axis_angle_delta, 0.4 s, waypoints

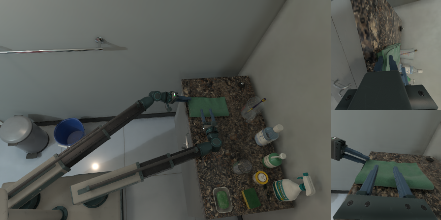R 446 -842 936, 97 -4 -22, -4 -100 0, 44. L 552 -754 897, 4 -92 -39, 1 -39 92, 17. Camera -75 -443 2075, 43 -12 -90, -11 -99 7

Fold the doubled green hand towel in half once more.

right position: 0.0 0.0 0.0
left position: -0.1 1.0 0.2; rotation: -0.99 0.13 0.00 0.5; gripper: 2.1
